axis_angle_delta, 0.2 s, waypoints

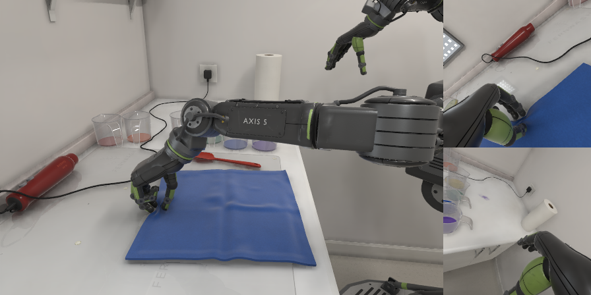R 355 62 1135, 0 0 -100, 100 0 0, 96, tips 15 -12 123, 21 106 124, 4 106 125, -13 107 122, -28 104 102. L 338 727 922, 1 0 -100, -65 -76 0, 11, tips 15 -31 124, 24 -56 126, 7 -59 126, -10 -40 66, -22 -39 60. Camera -162 945 1281, 72 -56 -40, -61 -79 0

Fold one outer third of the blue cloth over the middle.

right position: 0.0 0.0 0.0
left position: -0.3 -0.3 -0.2; rotation: -0.50 0.83 -0.24 0.4; gripper: 0.2; thumb: 0.0 -0.4 0.0; index: 0.0 0.7 -0.1; middle: 0.0 0.6 -0.1; ring: 0.0 -0.1 -0.1; little: 0.0 0.0 -0.1
